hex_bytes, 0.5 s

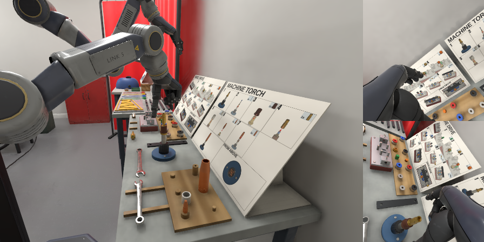R -55 153 570, 0 100 0, 42 0 91, 72, tips 15 -12 123, 15 106 123, 6 44 79, -10 40 66, -22 39 59. L -64 -53 818, 0 100 0, -97 0 -23, 96, tips 15 12 123, 21 -106 124, 4 -106 125, -13 -107 122, -28 -104 102. Base. Camera 328, 1 32 95, 100 -4 0

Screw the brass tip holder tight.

80080080080080080057880085381A7FC7A28217FF8027E5800800800800800800800800800800800800000800800800800800800800800800800800800800800800800800800
